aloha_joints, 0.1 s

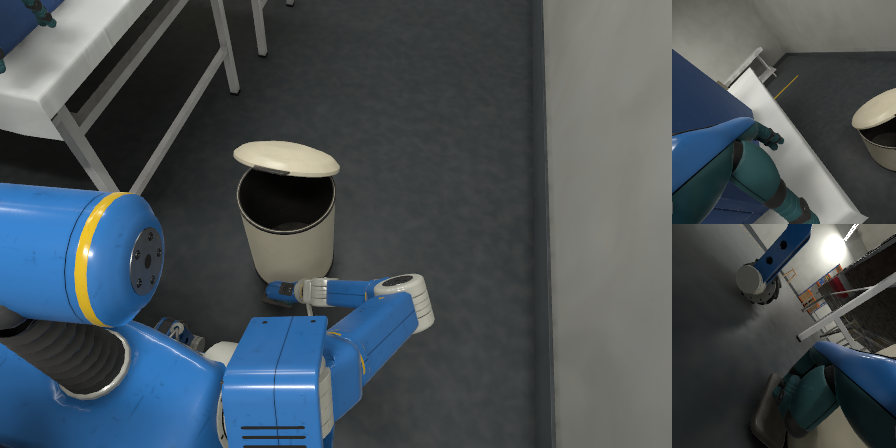R joints 51 36 -106 76 -160 -14 -159, 439 -32 41, 18 23 -96, -1 97 23, 0, tips 21 44 80, 18 47 124, 6 44 74. L joints -8 128 51 96 117 -86 32, 440 299 805, 0 0 -100, -100 0 0, 96, tips 15 12 123, 21 -106 124, 4 -106 125. Torso joints 42. Base. Camera -25 -290 1220, 54 11 -84, 24 -97 3
[-0.136, 2.241, 0.893, 1.674, 2.050, -1.508, 0.566, 1.00, 0.015, 0.012, 0.123, 0.021, -0.106, 0.124, 0.004, -0.106, 0.125, 0.890, 0.626, -1.855, 1.326, -2.785, -0.237, -2.771, 0.00, 0.021, 0.044, 0.080, 0.018, 0.047, 0.124, 0.006, 0.044, 0.074, 0.042, 0.000, 0.000, 0.000]

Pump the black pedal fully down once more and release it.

[-0.138, 2.244, 0.893, 1.670, 2.052, -1.507, 0.564, 1.00, 0.015, 0.012, 0.123, 0.021, -0.106, 0.124, 0.004, -0.106, 0.125, 0.876, 0.609, -1.856, 1.293, -2.788, -0.244, -2.776, 0.00, 0.021, 0.045, 0.080, 0.016, 0.054, 0.126, 0.006, 0.043, 0.074, 0.041, 0.000, 0.000, 0.000]
